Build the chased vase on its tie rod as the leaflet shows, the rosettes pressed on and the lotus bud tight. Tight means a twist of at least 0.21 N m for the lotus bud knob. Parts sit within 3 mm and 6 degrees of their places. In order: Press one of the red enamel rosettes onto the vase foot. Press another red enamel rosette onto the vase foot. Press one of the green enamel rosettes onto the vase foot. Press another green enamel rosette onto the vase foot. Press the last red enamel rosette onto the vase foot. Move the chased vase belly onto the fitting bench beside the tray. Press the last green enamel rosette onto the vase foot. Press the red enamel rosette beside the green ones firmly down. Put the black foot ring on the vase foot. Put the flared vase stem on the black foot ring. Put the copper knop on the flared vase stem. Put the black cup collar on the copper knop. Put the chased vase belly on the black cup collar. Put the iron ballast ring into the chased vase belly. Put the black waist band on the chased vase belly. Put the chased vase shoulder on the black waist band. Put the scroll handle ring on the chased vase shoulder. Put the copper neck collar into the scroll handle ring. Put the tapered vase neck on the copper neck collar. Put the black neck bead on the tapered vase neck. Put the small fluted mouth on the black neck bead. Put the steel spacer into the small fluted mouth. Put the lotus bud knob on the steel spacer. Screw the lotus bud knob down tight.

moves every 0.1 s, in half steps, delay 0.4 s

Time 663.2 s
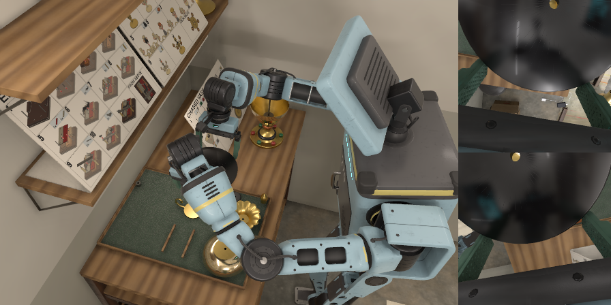C547 R490716455494598482406500534110e537697518 L477717419506598517594500466110e517700358

B500496485
B500497485
B500497486
B500498488
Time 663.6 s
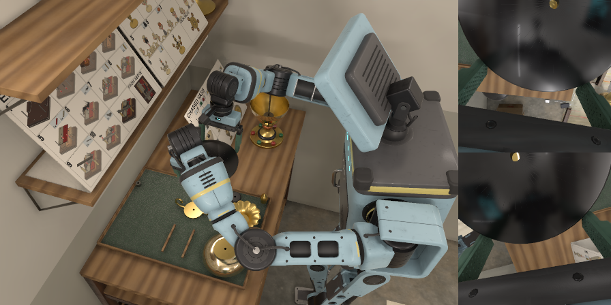C547 R492716463493598483408500539110e542697523 L476717427507598517592500462110e514700364

B501498491
B501499493
B500499496
hold
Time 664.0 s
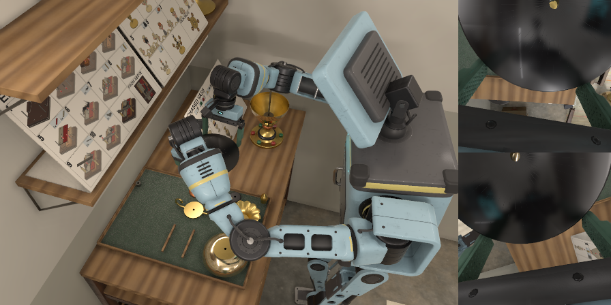C547 R493716469492598483410500543110e546697527 L477716434508598516591500458110e511700369

B500499498
B500499496
B500499493
B500498491
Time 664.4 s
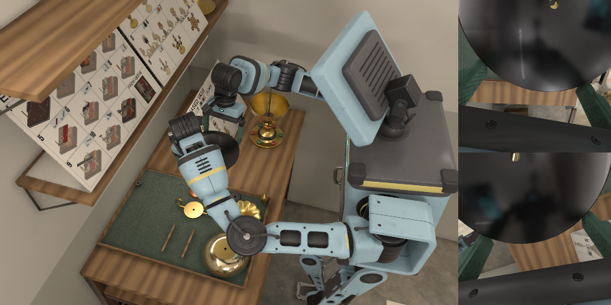C547 R494716471492598483410500544110e547697529 L477717436508598516590500457110e510700371

B501498489
B501497487
B500497485
B500496484
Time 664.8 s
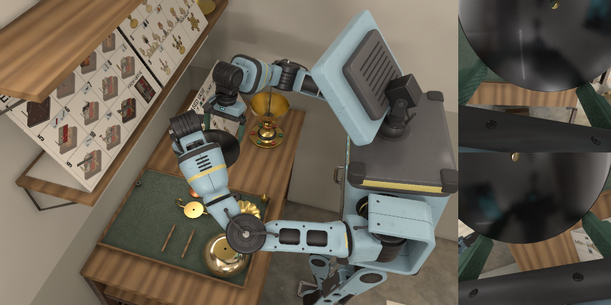C547 R495716474492598483411500546110e549697530 L477717439509598516589500455110e509700374

B501496484
B501496484
B500497484
B500497484
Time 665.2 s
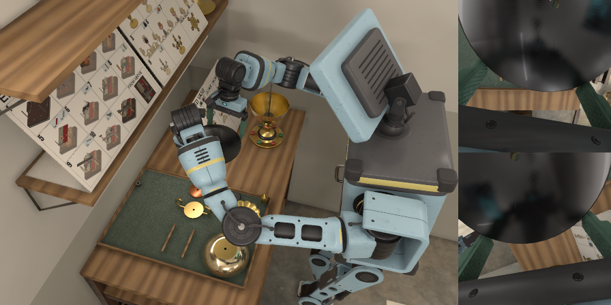C547 R497716480491598484413500550110e554697534 L477717446509598516587500451110e507700380

B500497485
B500497487
B501498489
B501498491
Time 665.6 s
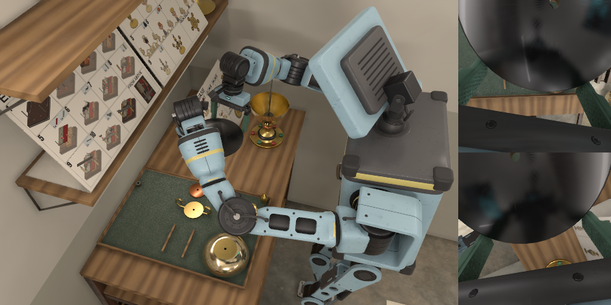C547 R499716487490598484416500554110e559697539 L478717454510598515585500447110e505700386

B500498493
hold
B500500499
B500500498
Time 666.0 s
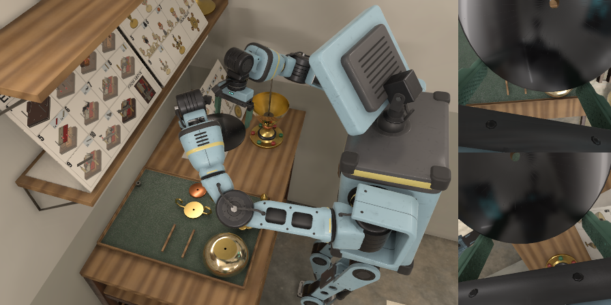C547 R501716492490598484417500556110e562697541 L480716460510598515583500444110e504700390

B500499495
B500498493
B501498491
B501498489
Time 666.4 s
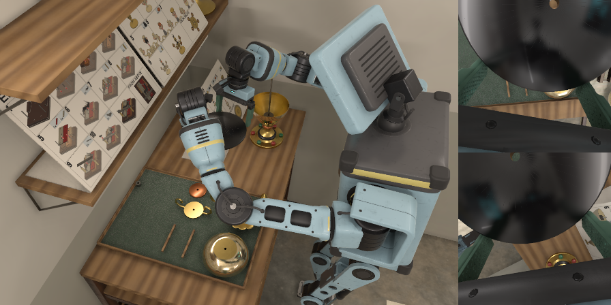C547 R502716493489598484418500557110e564697542 L480716461510598515582500443110e503700392

B500497486
B500497485
B500496484
B501496483
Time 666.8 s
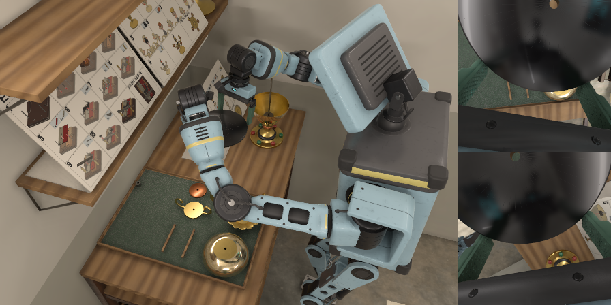C547 R504716497489598485420500560110e567697544 L481716466511598514581500441110e502700396

B501496483
B500497484
B500497485
B500497486
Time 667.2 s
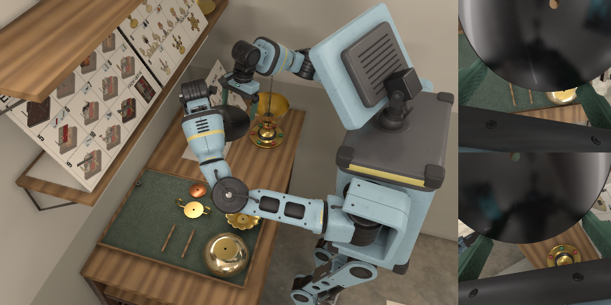C547 R508716503488598485423500563110e573697547 L483716473512598514578500437110e501700403

B501497487
B501498489
B500498491
B500498494
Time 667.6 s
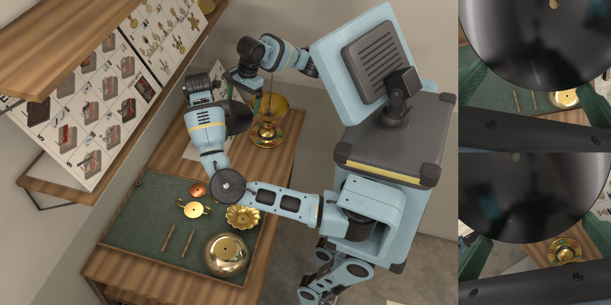C547 R511716509488598486426500567110e578697550 L485716481512598513575500434110e500700409

B500499496
hold
B500500498
B500499496
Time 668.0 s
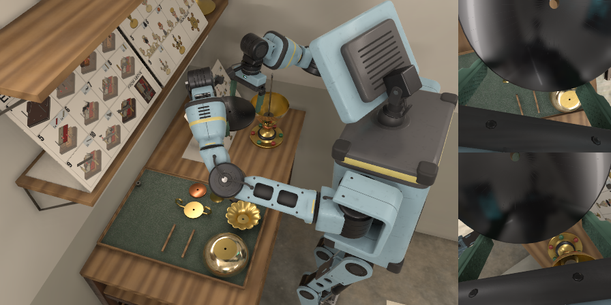C547 R513716513487598486428500569110e582697552 L487717485513598513573500432110e499700413

B500498493
B500498490
B501498488
B501497486
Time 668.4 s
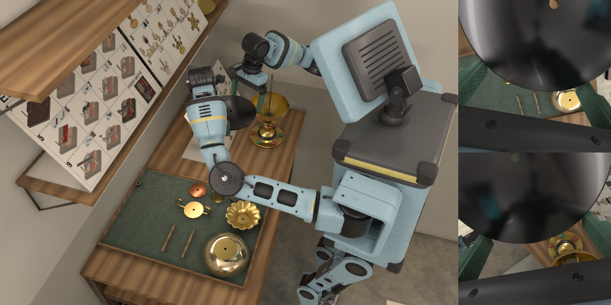C547 R514716514487598486428500570110e583697553 L487717486513598513572500431110e499700414

B500497485
B500496484
B501496484
B501496484
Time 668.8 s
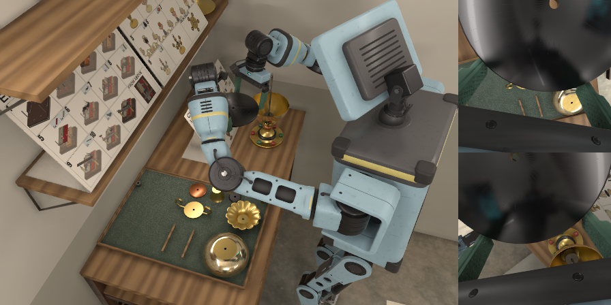C547 R517716518487598487431500572110e587697555 L489716492513598512570500428110e499700419

B500497484
B500497484
B500497486
B500497487
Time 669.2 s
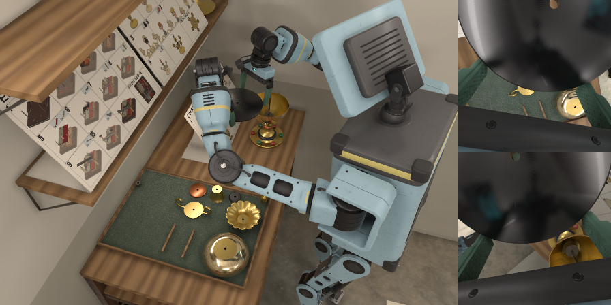C547 R522716525486598487434500575110e593697557 L493716499514598512566500425110e498700426

B501498489
B501498492
B500499495
B500499497
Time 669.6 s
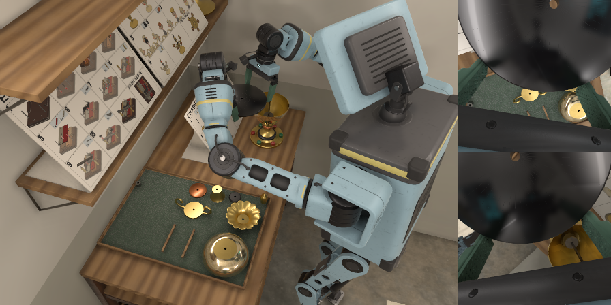C547 R526716530485598488438500578110e599697559 L496716505514598511563500422110e499700432

hold
B500500498
B500499495
B500498492
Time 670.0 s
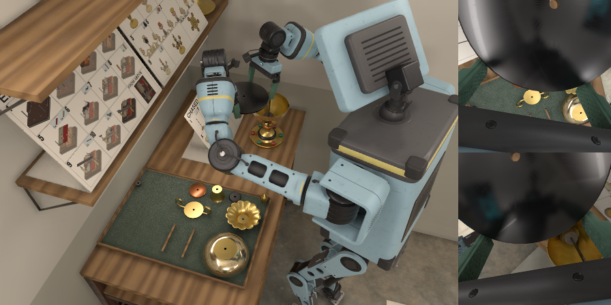C547 R528716532485598488439500579110e602697560 L497717508515598511561500421110e499700435

B500498490
B500497488
B501497486
B501497485
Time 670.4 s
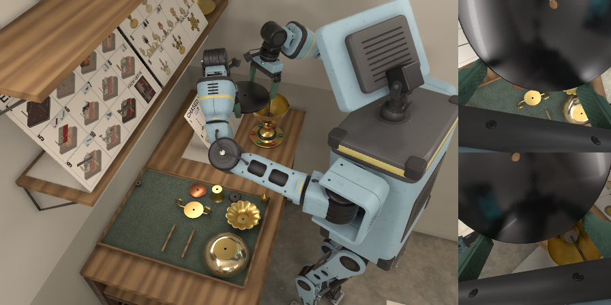C547 R529716533485598489440500580110e603697560 L498717510515598511560500420110e499700437

B500497484
B500496483
B501496483
B501496484
